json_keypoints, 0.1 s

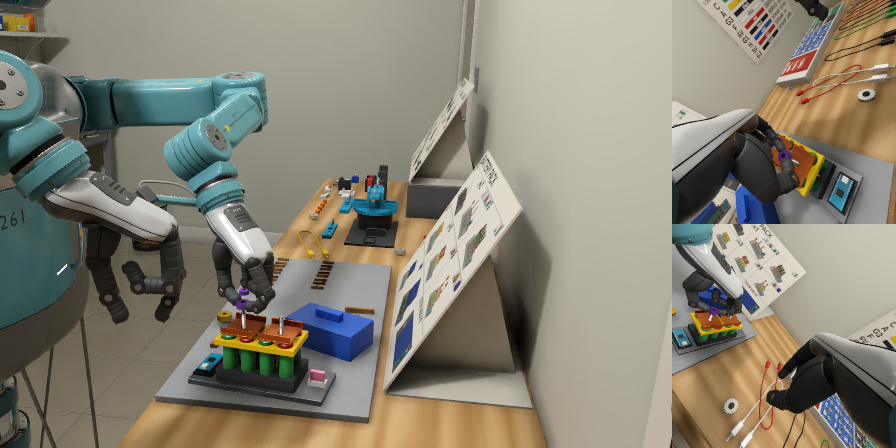R 440 -265 197, 0 0 -100, 97 24 0, 12, tips 15 28 125, 15 66 125, 6 44 74. L 479 -65 109, 0 0 -100, -85 52 0, 4, tips 18 -33 106, 18 -61 108, 6 -44 65. Camera 700 -760 442, -14 95 -28, 99 15 2
{"right": {"points": [440.0, -265.7, 317.4, 424.5, -269.1, 197.4, 456.0, -261.2, 197.5], "thumb": [15.5, 27.5, 124.8], "index": [14.9, 66.3, 125.4], "middle": [6.2, 43.7, 74.4]}, "left": {"points": [479.6, -64.7, 228.9, 468.7, -58.6, 108.9, 489.5, -71.2, 108.9], "thumb": [17.5, -32.7, 106.0], "index": [18.1, -60.5, 107.5], "middle": [6.3, -43.5, 64.8]}}

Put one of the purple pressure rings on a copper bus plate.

{"right": {"points": [440.1, -265.5, 317.3, 424.7, -268.9, 197.3, 455.8, -261.1, 197.4], "thumb": [15.6, 27.6, 124.8], "index": [14.8, 66.1, 125.4], "middle": [6.1, 43.8, 74.7]}, "left": {"points": [479.4, -63.7, 217.9, 470.4, -58.7, 97.9, 487.5, -69.1, 97.9], "thumb": [17.9, -34.8, 105.0], "index": [18.6, -57.1, 106.1], "middle": [6.2, -43.5, 65.1]}}
